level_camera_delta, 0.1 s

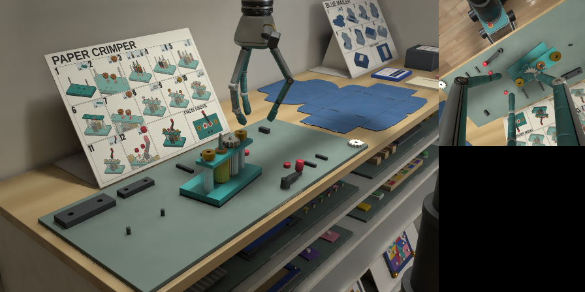R 68 335 920, -1 100 1, -98 -1 20, 54, tips 0 -33 199, 29 17 199, -29 17 199. Base. Camera 485, 0 40 92, 100 1 0

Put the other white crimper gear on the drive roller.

R562519537500468499501t500500500i500500500m500500500 B500500500
